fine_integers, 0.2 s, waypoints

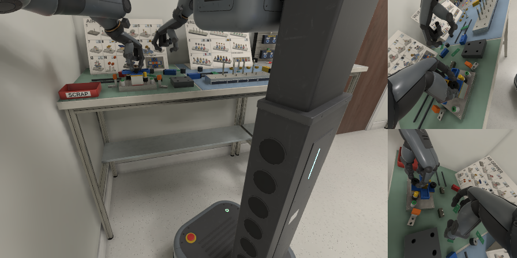R 511 -29 987, 1 1 -100, 89 46 1, 21, tips 17 21 108, 26 72 109, 6 44 75, -13 40 67. L 495 129 944, -1 1 -100, -46 89 1, 7, tips 15 -31 123, 25 -65 125, 6 -44 67, -13 -40 60. Base. Camera -278 454 1104, 68 -55 -48, -63 -78 1
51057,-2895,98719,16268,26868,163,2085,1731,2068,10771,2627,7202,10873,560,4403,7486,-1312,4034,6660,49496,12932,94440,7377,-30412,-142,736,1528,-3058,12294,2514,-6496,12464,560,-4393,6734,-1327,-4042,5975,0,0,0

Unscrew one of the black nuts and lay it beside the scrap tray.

51093,-2887,98698,16269,26861,153,2045,1731,2123,10781,2600,7210,10868,560,4404,7497,-1313,4034,6670,49480,12989,94415,12801,-28585,-44,0,1727,-3847,12096,2413,-5583,12211,560,-4391,6625,-1322,-4088,5867,2,3,5
